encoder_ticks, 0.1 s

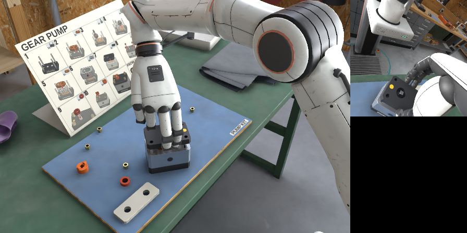R joints 16 41 67 -34 135 156, 583 -107 127, -1 1 -100, -74 68 2, 64, tips 21 24 177, 34 109 178, 9 110 178, -14 61 80, -31 60 72. Torso joints 505. Base. Camera 199 396 708, 44 -62 -64, -82 -58 0
2231,2513,2813,1664,3581,3823,64,21,24,177,34,109,178,9,110,178,-14,61,80,-31,60,72,505,0,0,2048

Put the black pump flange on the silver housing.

2231,2513,2814,1665,3579,3824,49,23,56,170,32,94,175,9,93,174,-15,61,80,-30,59,72,505,0,0,2048
